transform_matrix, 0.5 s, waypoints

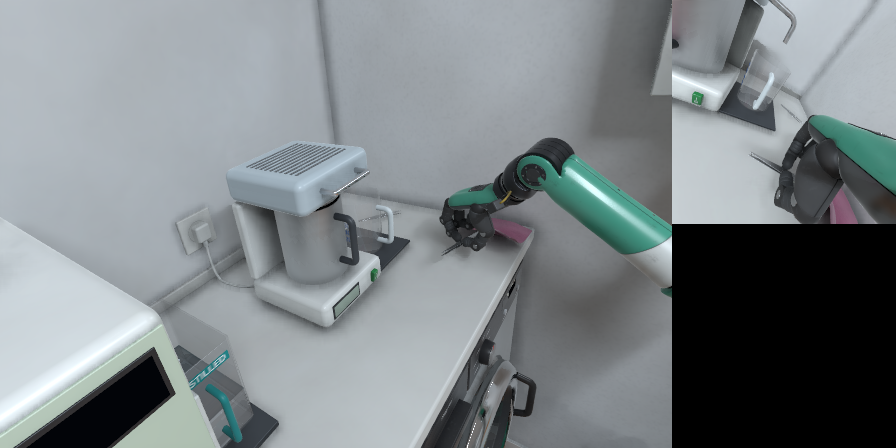R 605 -88 45, 11 -7 -99, 92 -37 13, 0, tips 24 44 133, 27 70 135, 9 56 79. Camera 341 646 523, 57 -67 -47, -80 -59 -12
matrix: 0.374 0.921 0.111 0.605 0.927 -0.369 -0.065 -0.088 -0.019 0.127 -0.992 0.045; gripper: 0.000; thumb: 0.024 0.044 0.133; index: 0.027 0.070 0.135; middle: 0.009 0.056 0.079

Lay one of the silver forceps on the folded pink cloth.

matrix: 0.737 0.657 0.159 0.602 0.676 -0.720 -0.157 -0.090 0.012 0.223 -0.975 0.045; thumb: 0.025 0.050 0.130; index: 0.028 0.064 0.132
